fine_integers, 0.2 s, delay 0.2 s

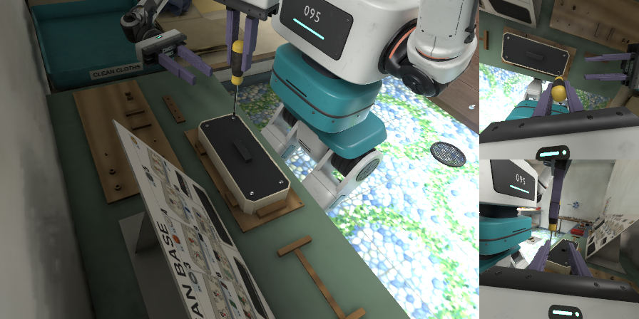R 352 -123 144, -25 97 -7, 97 25 0, 44. L 300 -39 214, -2 0 -100, 34 -94 0, 29. Base. Camera 672 467 583, -42 -52 -74, -83 55 9
35229,-12324,14443,-10641,-13754,-9904,4425,29959,-3853,21372,30943,5363,-340,2879,0,0,0

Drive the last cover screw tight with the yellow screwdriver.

35258,-12334,14448,-10646,-13759,-9917,4379,29980,-3855,21390,29273,11271,-329,35,0,5,0
